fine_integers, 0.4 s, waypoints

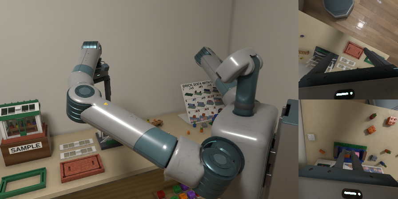R 284 -771 902, 0 1 -100, 55 84 1, 24. L 667 81 1164, 0 0 -100, 0 100 0, 128. Base. Camera -84 763 1561, 53 -77 -35, -83 -55 -2
28406,-77097,90177,-8944,-30104,-128,2427,66707,8122,116447,-14,-31408,-39,12800,0,0,0

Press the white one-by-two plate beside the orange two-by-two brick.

28116,-77216,88454,-8969,-30049,-10,0,66816,8214,116358,-11,-31394,-20,12800,-2,-3,1
